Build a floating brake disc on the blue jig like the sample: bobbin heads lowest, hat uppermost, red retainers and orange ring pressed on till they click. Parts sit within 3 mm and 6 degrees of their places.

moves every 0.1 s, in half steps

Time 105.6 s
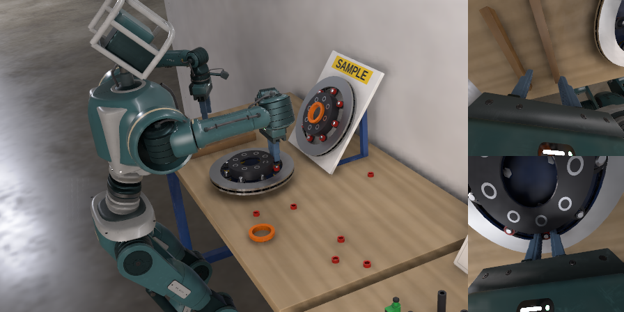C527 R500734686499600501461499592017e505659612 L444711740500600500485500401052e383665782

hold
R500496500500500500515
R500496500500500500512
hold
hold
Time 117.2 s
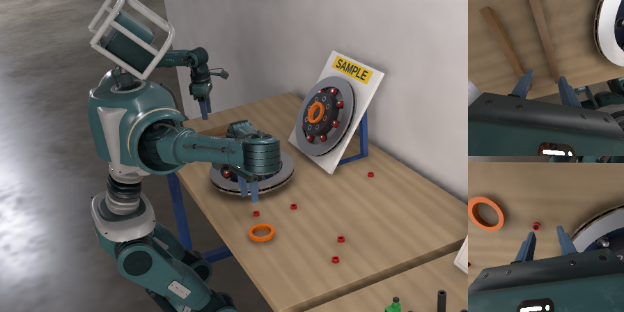C527 R479733625500600501440499580042e492661552 L444711740500600500485500401052e383665782

R515508467499496499500
R507504487499498499500
hold
hold
hold
hold
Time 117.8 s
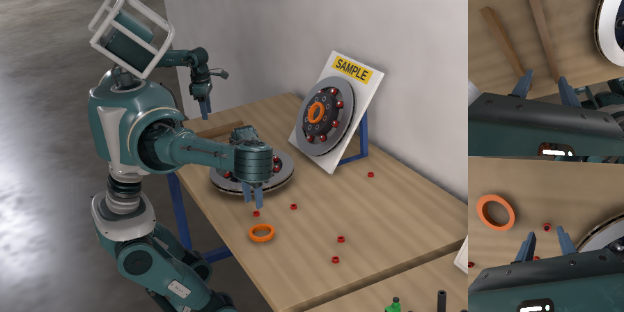C527 R481735621500600500438500578042e488661548 L444711740500600500485500401052e383664782

R503518503500500500494
R506538506
R504546504501500501500
R503542503501500501476
R500526500
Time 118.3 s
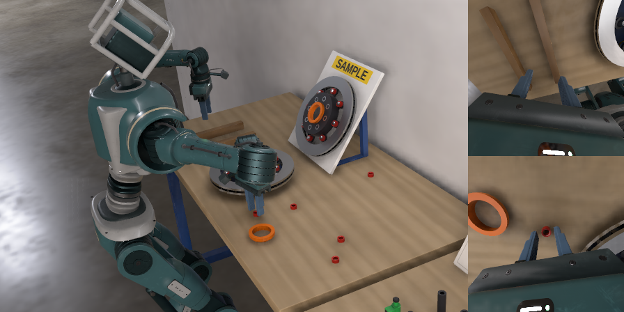C527 R482743622499600501438499578027e490664550 L444711740500600500485500401052e383664782

R500510500
R500502500
hold
hold
R499484501500500500490
R497466509500498500500
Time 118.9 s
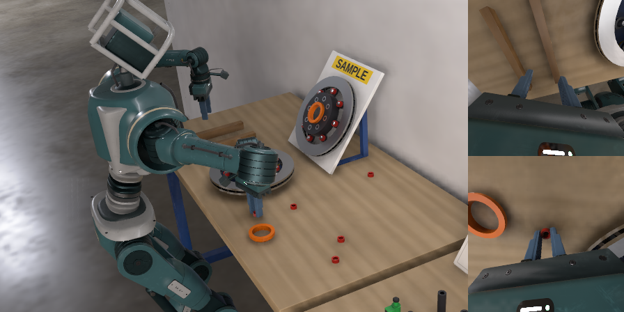C527 R482743622499600501438499578018e490664550 L444711740500600500485500401052e383664782

R492452531500488500500
R485448555500476500500e538466559
R479452571500470500500
R477460575500468500500
R477464578500466500500
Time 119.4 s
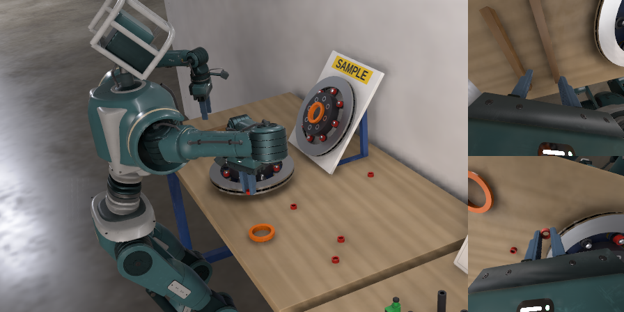C527 R477731636500600500423499564018e499657565 L444711740500600500485500401052e383665782

R477468578500466500500
R477474578500466500500
R479482574500468500500e519484587
R484498557501476501500e510490568
R489512534501486501500
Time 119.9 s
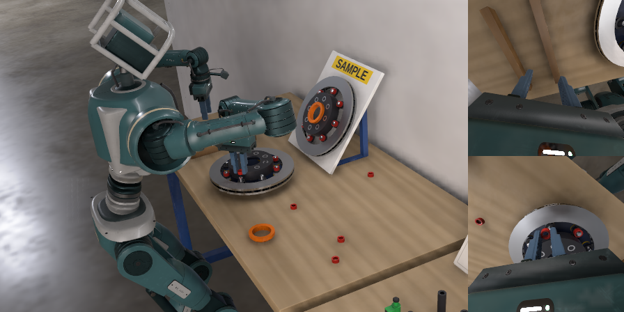C527 R472726655499600500408500540018e505652589 L444711740500600500485500401052e383665782

R496512516
R499504504501498499500
R500500500
hold
R501502499
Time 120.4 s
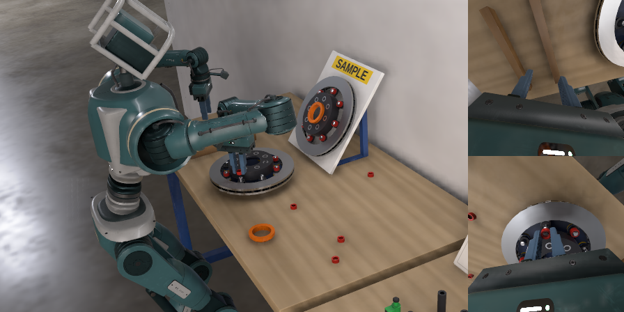C527 R471727657500600501407499537018e506653591 L444711740500600500485500401052e383665782

R500510500
R500518500
R500524500
R500524500
R500524500
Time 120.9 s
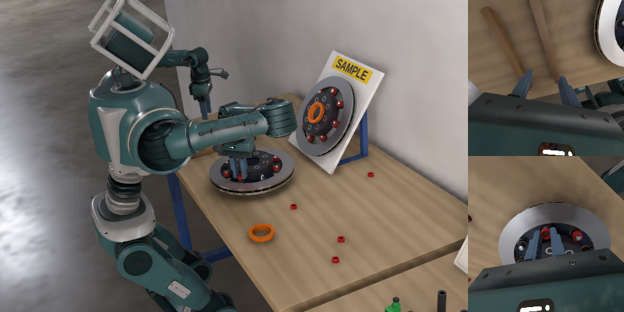C527 R471731657500600501407499537018e506656592 L444711740500600500485500401052e383665782

R500522500
R500514500
hold
hold
R500502500499500501500
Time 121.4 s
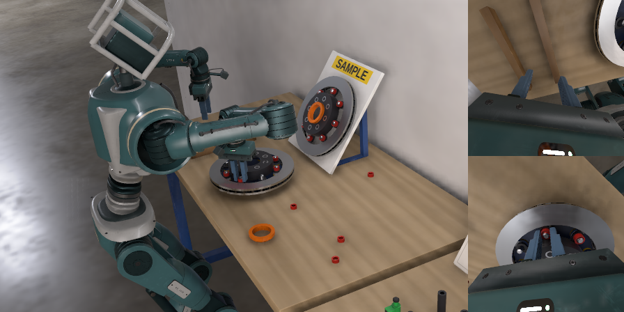C527 R471734657500600501407499537017e506657593 L444711740500600500485500401052e383665782

R500498500
R500496500
hold
hold
R500496500501500499515
R500496500501500499512
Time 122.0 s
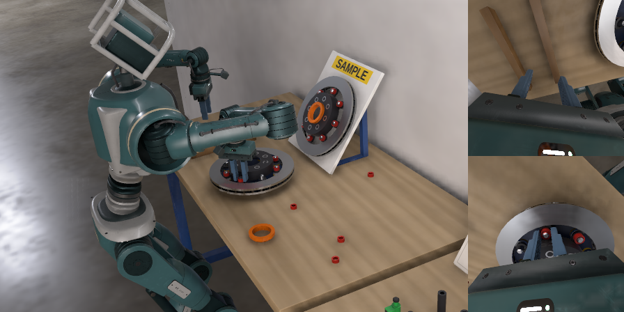C527 R471733657499600501407499537025e506657593 L444711740500600500485500401052e383665782

hold
hold
R501490499
R503472494
R514466474500500500513
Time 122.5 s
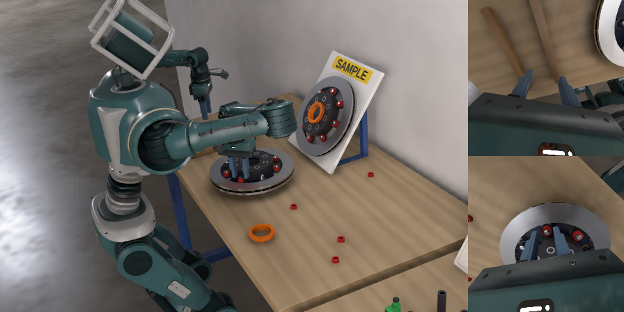C527 R472729656500600501407499537029e506655591 L444711740500600500485500401052e383665782

R533474443
R547486420
R553498410e464502382
R555506408499500501500
R553508410
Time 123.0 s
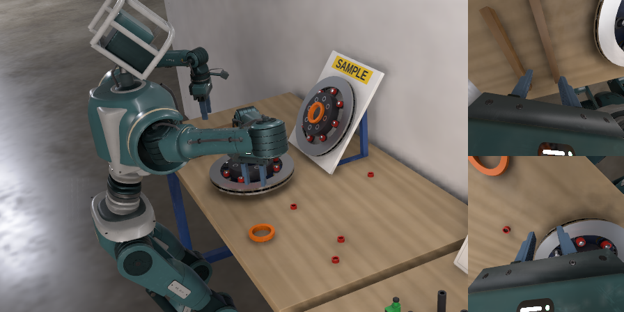C527 R485728634499600501407499537042e498655564 L444711740500600500485500401052e383665782

R553510407
R552510408
R553508410
R553508410
R553508410
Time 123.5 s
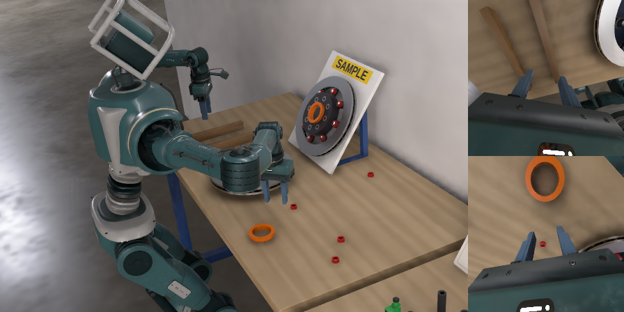C527 R499730610500600500407499537042e481662540 L444711740500600500485500401052e383665782

R555508408
R555508408
R553508410
R553508410
R553508410
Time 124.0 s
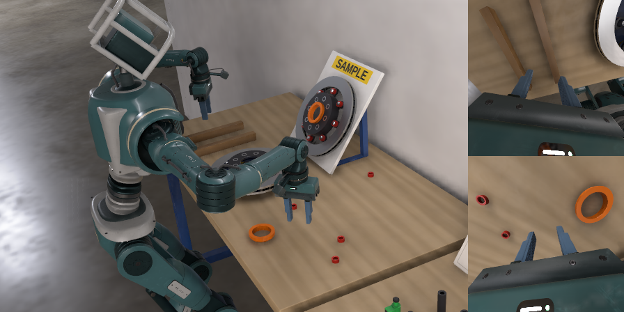C527 R514732586500600500407500537042e466666530 L444711740500600500485500401052e383665782

R553508410
R555508408
R555508411
R554508413
R544508426
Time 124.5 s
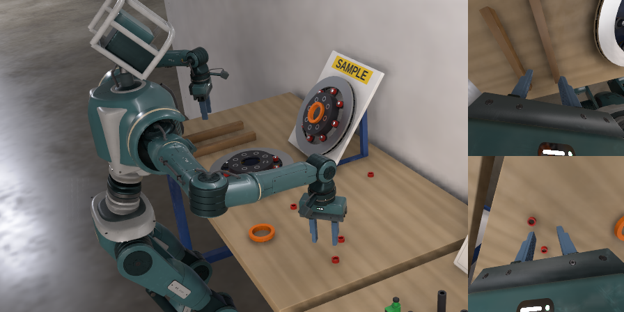C527 R528734563499600500407500537042e462667528 L444711740500600500485500401052e383665782

R533506446
R521502467
hold
R503500497
hold
hold
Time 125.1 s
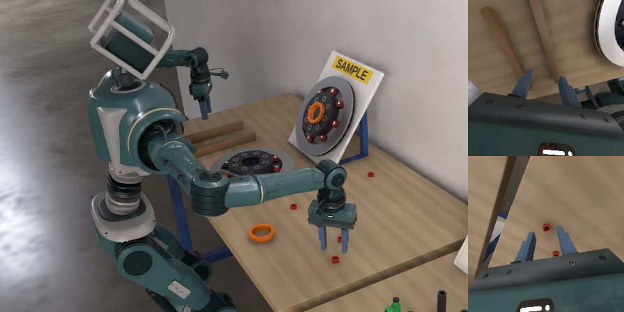C527 R532735557500600499407500537042e463667528 L444711740500600500485500401052e383665782

R500518506500500500494
R502538510
R502546507
R501542501501498499476
R500526500
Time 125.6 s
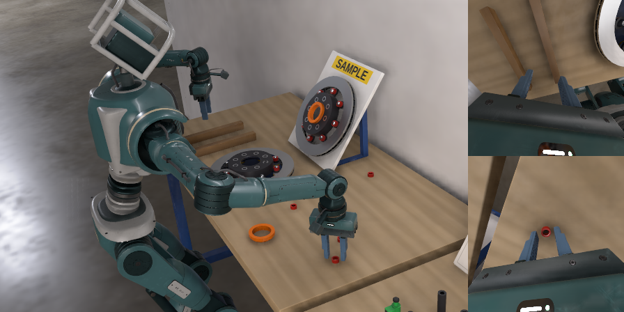C527 R532743558500600500407500537028e465667529 L444711740500600500485500401052e383665782

R500510500
hold
hold
R499478501
R497456509500500500490
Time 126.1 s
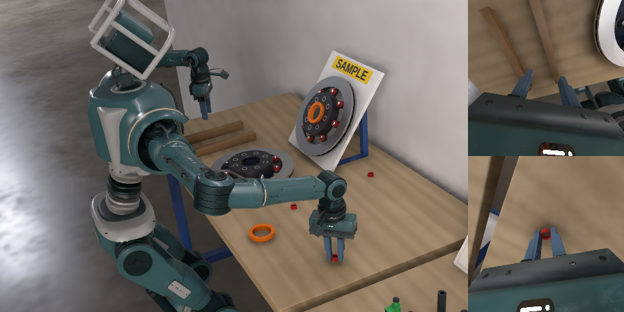C527 R532742558500600500407500536019e465667529 L444711740500600500485500401052e383665782

R489440537
R480440567
R473456591
R468478602
R465490608
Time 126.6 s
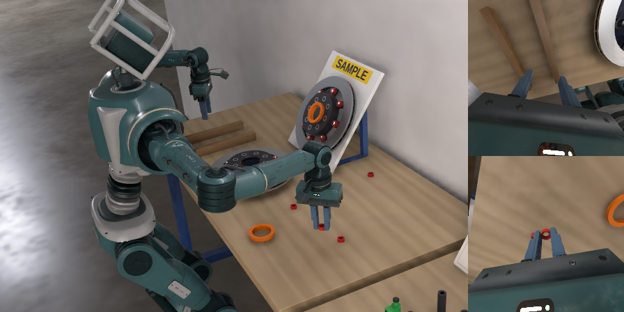C527 R525731579501600499407501536018e467666530 L444711740500600500485500401052e383665782

R467492610
R467492610e550486534 Le499500499
R467492610e555486541
R467492610e557484547
R465494608
